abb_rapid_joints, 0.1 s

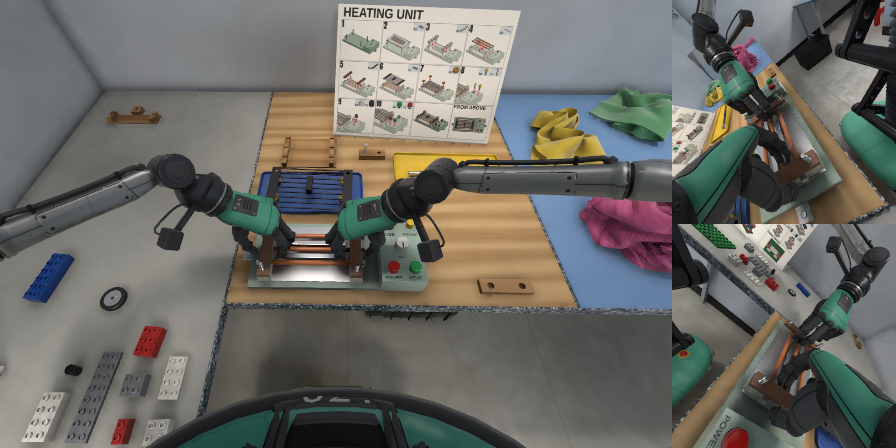R joints 81 44 -109 104 97 -32 -41, 392 -38 848, 4 2 -100, 2 100 2, 36, tips 15 21 124, 24 72 125, 6 72 125, -10 40 65, -22 40 58. L joints 46 55 -65 103 93 -58 -57, 395 133 849, -2 -1 -100, -1 100 -1, 36, tips 15 -21 125, 23 -72 126, 6 -72 125, -10 -41 64, -22 -40 57. Torso joints 318. Base. Head 0 52. Camera 98 0 1363, 57 0 -82, 0 -100 0
T_ROB_R: MoveAbsJ [80.9,44.0,-108.9,104.4,97.3,-32.2,-40.9], vmax, fine, tool0;
T_ROB_R: g_MoveTo 36.0;
T_ROB_R: Set_thumb [14.9,20.8,124.2];
T_ROB_R: Set_index [23.5,71.8,125.1];
T_ROB_R: Set_middle [6.4,71.8,125.0];
T_ROB_R: Set_ring [-10.2,40.3,64.5];
T_ROB_R: Set_little [-21.9,39.8,57.7];
T_ROB_L: MoveAbsJ [46.2,54.8,-65.3,102.6,93.5,-57.6,-56.8], vmax, fine, tool0;
T_ROB_L: g_MoveTo 35.6;
T_ROB_L: Set_thumb [14.8,-21.3,124.6];
T_ROB_L: Set_index [23.5,-72.2,125.6];
T_ROB_L: Set_middle [6.2,-71.8,125.4];
T_ROB_L: Set_ring [-9.7,-41.2,64.2];
T_ROB_L: Set_little [-21.8,-39.7,57.3];
Set_torso [318.3];
Set_base [0.0,0.0,0.0];
Set_head [-0.1,52.1];

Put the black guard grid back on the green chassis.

T_ROB_R: MoveAbsJ [81.4,44.1,-108.6,105.0,97.2,-32.7,-40.2], vmax, fine, tool0;
T_ROB_R: g_MoveTo 35.4;
T_ROB_R: Set_thumb [14.9,21.5,124.2];
T_ROB_R: Set_index [23.5,71.5,125.1];
T_ROB_R: Set_middle [6.4,71.6,125.0];
T_ROB_R: Set_ring [-10.2,40.4,65.5];
T_ROB_R: Set_little [-21.6,39.8,58.1];
T_ROB_L: MoveAbsJ [46.5,54.9,-65.1,102.8,93.6,-57.9,-56.5], vmax, fine, tool0;
T_ROB_L: g_MoveTo 35.5;
T_ROB_L: Set_thumb [14.6,-21.4,123.8];
T_ROB_L: Set_index [23.4,-71.9,125.7];
T_ROB_L: Set_middle [6.2,-71.9,125.4];
T_ROB_L: Set_ring [-9.7,-41.3,64.8];
T_ROB_L: Set_little [-21.8,-39.7,59.3];
